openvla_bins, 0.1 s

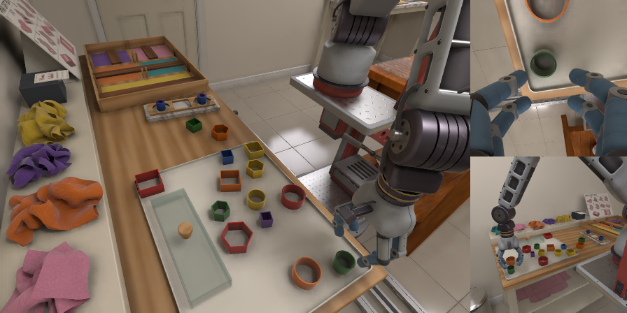R 240 166 490, -4 75 67, -36 -63 69, 48, tips 18 -32 147, 18 32 147, -18 32 146, -18 -31 147. Base. Camera 1359, 4 -74 -67

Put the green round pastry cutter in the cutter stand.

128 129 128 128 128 128 96 128 128 128 128 128 128 128 128 128 128 128 128 128 128 128
